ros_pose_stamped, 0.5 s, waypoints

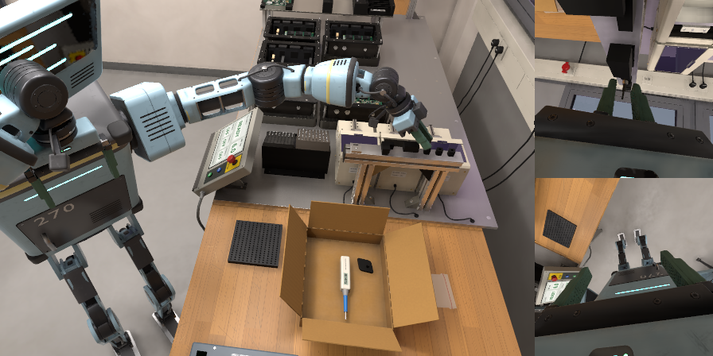R 298 22 1313, 0 0 -100, 0 -100 0, 110. L 521 839 1137, 61 36 -70, -51 86 0, 24. Camera 891 -11 1851, -54 43 -73, 62 79 0
right_pose: {position: {x: 0.2980, y: 0.0223, z: 1.3134}, orientation: {x: -1.000, y: 0.000, z: 0.000, w: 0.000}}
right_gripper: {position: 0.1100}
left_pose: {position: {x: 0.5213, y: 0.8391, z: 1.1366}, orientation: {x: -0.244, y: 0.890, z: 0.101, w: 0.372}}
left_gripper: {position: 0.0239}

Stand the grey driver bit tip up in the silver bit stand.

right_pose: {position: {x: 0.2983, y: 0.0222, z: 1.3134}, orientation: {x: -1.000, y: 0.000, z: 0.000, w: 0.000}}
left_pose: {position: {x: 0.4961, y: 0.8239, z: 1.1683}, orientation: {x: -0.242, y: 0.889, z: 0.106, w: 0.373}}
left_gripper: {position: 0.0489}
